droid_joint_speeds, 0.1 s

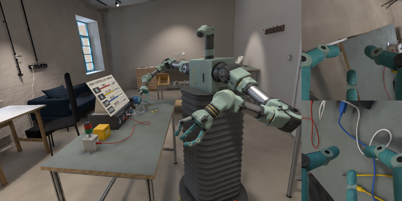R joints 7 98 -38 87 -45 57 -101, 394 -529 119, 41 51 -76, -53 -55 -65, 44, tips 0 -30 147, 26 15 147, -26 15 147. L joints -11 62 22 129 79 -75 -142, 465 421 189, 78 -14 -62, 61 -11 79, 46, tips 0 31 147, 26 -15 146, -27 -15 146. Torso joints 421. Base. Camera 766 1011 546, -28 -92 -27, -95 31 -9

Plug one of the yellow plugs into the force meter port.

[-0.01, -0.24, 0.16, -0.41, -0.46, 1.06, -1.18, 0.69, 0.000, 0.000, 0.000, 0.000, 0.000, 0.000, 0.000, 0.000, 0.000, 0.00, 0.00, 0.00, 0.00, 0.00, 0.00, 0.00, 0.68, 0.000, 0.000, 0.000, 0.000, 0.000, 0.000, 0.000, 0.000, 0.000, 0.000, 0.000, 0.000, 0.00]
